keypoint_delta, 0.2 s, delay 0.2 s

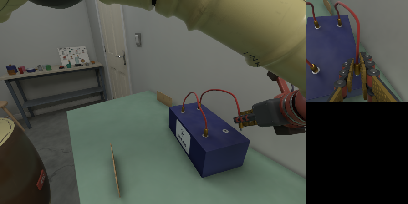R 266 250 377, 1 63 78, 99 -10 7, 12. Base. Camera 433, -2 43 90, 100 4 0

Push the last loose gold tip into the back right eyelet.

R488515497513470521503473516 B500500500
